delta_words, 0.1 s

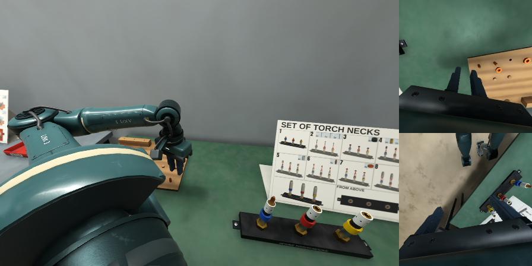R 326 147 -57, 0 100 0, -64 0 77, 110. L -80 358 337, 0 100 0, -86 1 52, 23. Base. Head 50 32. Camera 488, 0 53 85, 100 0 0

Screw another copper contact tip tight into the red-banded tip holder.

R right 0 tipaway 0 L left 47 down 17 away 24 ccw 9 B500500500
